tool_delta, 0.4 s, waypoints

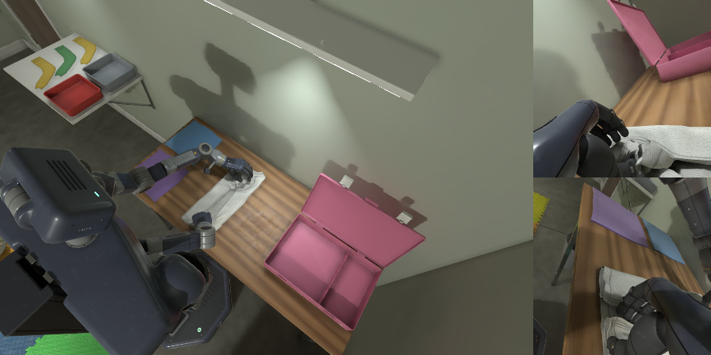R -227 1135 377, -1 100 2, -40 -3 91, 32, tips 15 23 125, 21 70 125, 4 70 125, -12 69 122, -28 71 109. L -45 1126 622, 44 85 -28, -88 47 2, 32, tips 15 -23 124, 21 -70 125, 4 -70 125, -12 -70 121, -28 -72 109. Base. Camera 1161, 5 87 49, 100 -6 0

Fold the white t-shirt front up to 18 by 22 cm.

R500500497500500500499t500501500i500500500m500501500r500500500l500500500 L500500497500500500499t499500501i500501500m500500500r500500500l500500500 B500500500
